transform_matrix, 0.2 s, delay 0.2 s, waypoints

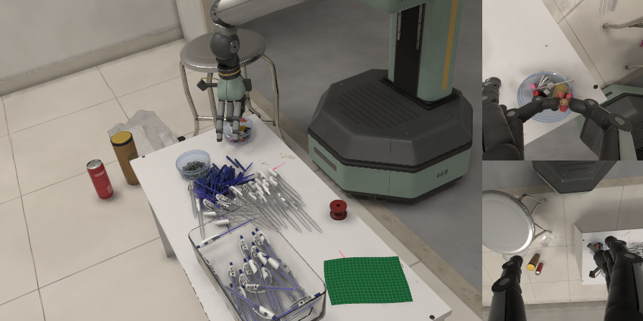R 442 -105 722, 0 0 -100, 0 100 0, 126, tips 0 -75 145, 23 74 147, 0 74 147, -23 74 147. L 577 59 438, 0 1 -100, -67 -75 0, 12, tips 0 18 129, 23 -95 135, 0 -12 131, -23 -95 135. Camera 977 1178 1209, -26 -75 -61, -90 42 -14
right matrix: -1.000 0.001 0.002 0.442 0.001 1.000 -0.002 -0.105 -0.002 -0.002 -1.000 0.722; gripper: 0.126; thumb: 0.000 -0.075 0.145; index: 0.023 0.074 0.147; middle: 0.000 0.074 0.147; ring: -0.023 0.074 0.147
left matrix: 0.746 -0.666 0.000 0.577 -0.666 -0.746 0.007 0.059 -0.004 -0.005 -1.000 0.438; gripper: 0.012; thumb: 0.000 0.018 0.129; index: 0.023 -0.095 0.135; middle: 0.000 -0.012 0.131; ring: -0.023 -0.095 0.135

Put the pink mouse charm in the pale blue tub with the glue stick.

right matrix: -1.000 0.002 -0.001 0.443 0.002 1.000 -0.002 -0.105 0.001 -0.002 -1.000 0.722
left matrix: 0.747 -0.665 0.000 0.579 -0.665 -0.747 0.006 0.062 -0.004 -0.005 -1.000 0.439; gripper: 0.014; thumb: 0.000 0.019 0.129; index: 0.023 -0.094 0.135; middle: 0.000 -0.013 0.131; ring: -0.023 -0.095 0.136
